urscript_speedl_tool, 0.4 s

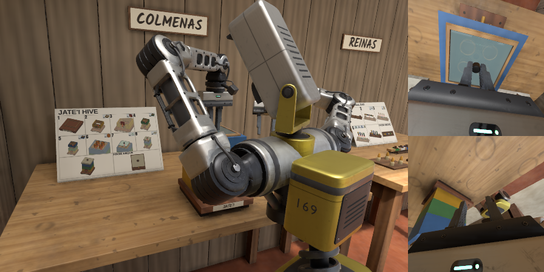R 255 235 995, -4 93 -37, 99 -1 -12, 43. L 41 192 867, 1 100 0, -92 1 -40, 17. Base. Camera 1292, 1 25 97, 100 -4 0

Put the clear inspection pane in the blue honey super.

speedl(in_tool([0.000, 0.000, 0.000, 0.00, 0.00, 0.00]), a=5) # right
rq_move(155) # right
speedl(in_tool([0.000, 0.000, 0.024, 0.00, 0.00, 0.00]), a=5) # left
rq_move(255) # left
set_base([0.000, 0.000, 0.000])
